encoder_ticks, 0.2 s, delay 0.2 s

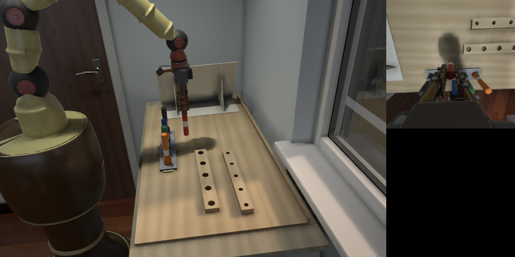R joints -9 10 34 93 -1 42 10, 567 82 203, 1 -1 -100, 0 -100 1, 21. Torso joints 274. Base. Camera 526 -1025 732, 6 87 -49, 99 -10 -7
1947,2162,2431,3111,2041,2528,2156,21,274,0,0,2048

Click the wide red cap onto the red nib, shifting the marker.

1887,2107,2449,3174,2047,2503,2211,12,274,0,0,2048
